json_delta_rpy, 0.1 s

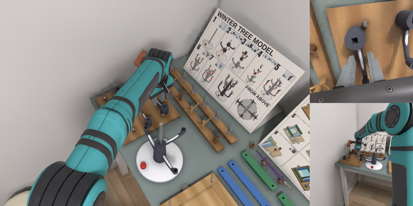R 717 -241 31, 0 0 -100, -60 80 0, 23. Base. Camera 66 -217 925, 58 -1 -81, -2 -100 0

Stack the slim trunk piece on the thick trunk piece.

{"arm": {"position": {"x": -0.4, "y": -0.1, "z": -1.1}}}
